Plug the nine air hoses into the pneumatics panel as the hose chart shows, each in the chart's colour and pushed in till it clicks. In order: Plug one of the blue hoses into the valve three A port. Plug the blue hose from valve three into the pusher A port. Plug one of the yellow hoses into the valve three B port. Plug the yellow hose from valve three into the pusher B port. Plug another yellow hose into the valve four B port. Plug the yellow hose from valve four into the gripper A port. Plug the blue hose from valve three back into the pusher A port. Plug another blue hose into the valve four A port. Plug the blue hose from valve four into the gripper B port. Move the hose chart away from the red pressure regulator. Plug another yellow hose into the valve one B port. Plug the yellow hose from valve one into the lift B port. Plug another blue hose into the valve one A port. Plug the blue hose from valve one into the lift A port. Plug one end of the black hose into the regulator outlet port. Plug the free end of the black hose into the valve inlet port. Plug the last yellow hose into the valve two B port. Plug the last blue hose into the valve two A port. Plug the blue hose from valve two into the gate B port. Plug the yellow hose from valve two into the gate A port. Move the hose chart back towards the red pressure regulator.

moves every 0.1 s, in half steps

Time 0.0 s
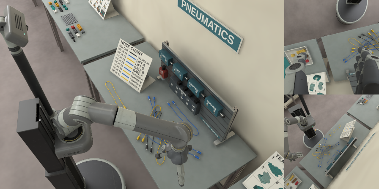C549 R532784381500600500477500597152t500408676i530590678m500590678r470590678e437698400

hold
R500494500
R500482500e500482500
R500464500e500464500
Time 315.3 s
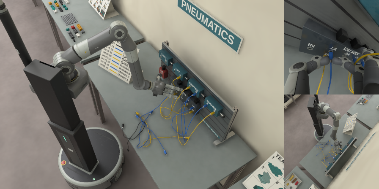C549 R548843549587547515540449424005t500483659i530594676m500511662r470595676e461720558

R504500501516478474500t500524483m500465472
R507498503514478474500
R508498506512484481500
R511498510507490488500
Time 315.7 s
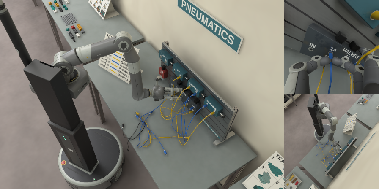C549 R549843549590527533543450425005t500483659i530594676m500511662r470595676e467730547

R513496513
R516496515
R518498516501498498500
R520498516
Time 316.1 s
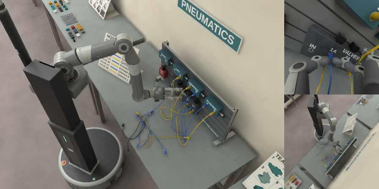C549 R549843550590525535543450425005t500483659i530594676m500511662r470595676e468731545

hold
hold
hold
R511496510m500465473
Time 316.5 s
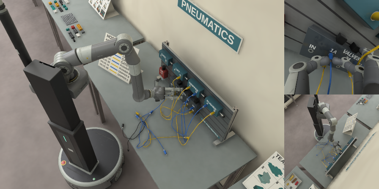C549 R550843550590525535543450425005t500483659i530594676m500511661r470595676e468731545

R506496507t500516489i500508496m500476481r500508496
R501496506t500501495i500519490m500497493r500517491
R492494502t500489500i500523486m500514498r500525485
R473484498t500487499i500520486m500517499r500517489
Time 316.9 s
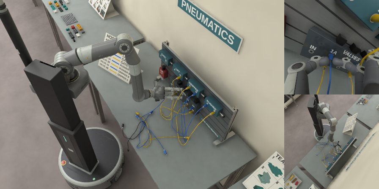C549 R549842551590524536543450425013t500479658i530614666m500516658r470614666e468731545

R450474489500502500500t500486501i500512490m500519502r500515489
R428464482497504505500t500493500i500510491m500509501e482442500
R408460477493508512500i500507493e470424513
R392460470490512519500i500503497m500499500e461414516
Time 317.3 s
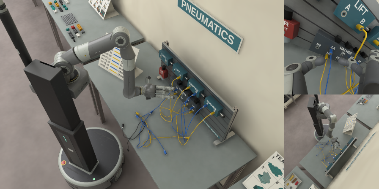C549 R531834546590531530543450425036t500470658i530619662m500529660r470624658e464719545

R384462462489514521500i500503497e454414515
R389468457488512519500i500503497e455424511
R403474457490510517500t500501500i500507494
R431482469493508514500
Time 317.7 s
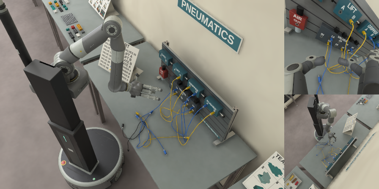C549 R508828537587545519543450425035t500470658i530620662m500528660r470624657e454702547

R458490481496506509500
R482498492
R493500497
hold
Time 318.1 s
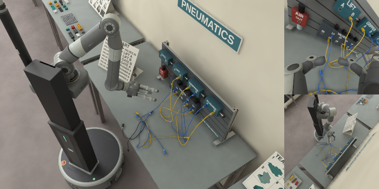C549 R504827535586548517543450425035t500470658i530625657m500528660r470624657e452698547

hold
hold
hold
R503502487500506502500t500504500m500495500
R506504472502516501500
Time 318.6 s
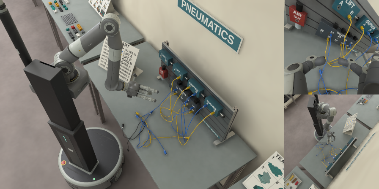C549 R505828533586549514540451423031t500472658i530625657m500526660r470624657e452698547

R511508450506530501500t500504500
R514514431509542502500t500501500m500500501
R518518413511552502500t500504498i500498501m500492497r500498502
R522520402513560501500t500501500i500500499m500498500r500500499e508510500
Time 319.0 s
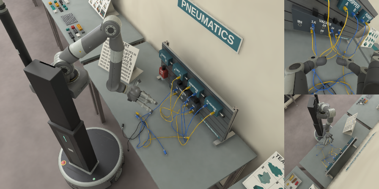C549 R508831516586549488512457410023t500475657i530623659m500521659r470624658e453700545

R522520400513564503500t500504498i500499501m500491496r500498501e504506509
R520520403512566505500t500511495i500499501m500483492r500496504
R519522405513566509500t500500501i500505496m500502502r500505496
R518522409515568511500t500498502r500505496
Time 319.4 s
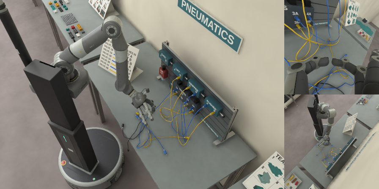C549 R512836493569556454468467411010t500480656i530622660m500513657r470622660e454701545

R516524410517568510500r500505496
R517526414517566510500
R515524426516554506500m500502500
R515524441513542501500
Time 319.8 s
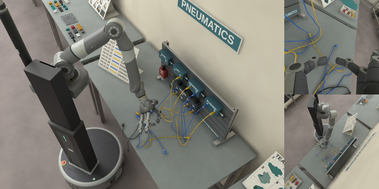C549 R515842475542566437433475430022t500476658i530623659m500521660r470625657e457706548

R511524442508538500500e522554534
R515526441506538499500e525562529
R518528438505536495500e529552477
R517534432504536493500e529538431
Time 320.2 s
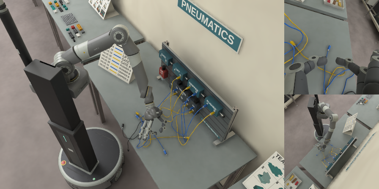C549 R518848461525568431415480450022t500476658i530623659m500522660r470625657e462717549

R519540432504536493500e528540409
R530552446503534493500e526556412
R535554467501526494500e523566433
R529542491501512498500e515550468
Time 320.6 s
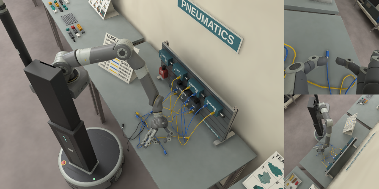C549 R524860451512568428406485470023t500476658i530623659m500522660r470625657e468729531

R519524504
R508510506500500498500
R502504501
hold
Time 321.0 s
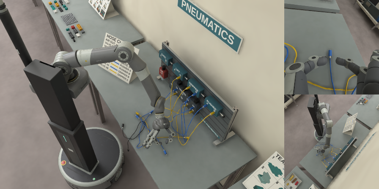C549 R526862452511568428405485471023t500476658i530623659m500522660r470625657e469733530

hold
hold
R500498502
hold
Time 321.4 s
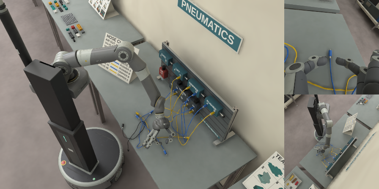C549 R526862452512568428405486471023t500476658i530623659m500522660r470625657e469733530

R500500502
R501506496
R505518485
R506532472
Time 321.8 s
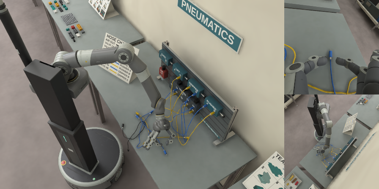C549 R527865450512568428405485471023t500476658i530623659m500522660r470625657e470735529

R507544470502502500500
R506548474
R503538487
R500524498
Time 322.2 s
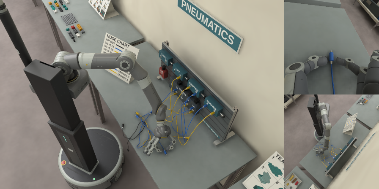C549 R528874445511569428405486472022t500476658i530623659m500522660r470625657e471745523

hold
R499506502
hold
Rt500505501m500495500
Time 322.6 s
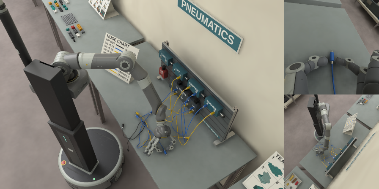C549 R528874445511569428405486472021t500477657i530623659m500522660r470625657e471746524

hold
Rm500495500
Rt500503501m500495500
Rt500503501m500495500
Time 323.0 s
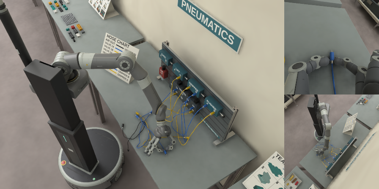C549 R528874445512569429405486472010t500482658i530623659m500516660r470625657e471746524

R496504499m500495500
Rt500503500m500501500
Rt500501499m500497498
R496502499t500502498i500500499m500495497r500497503
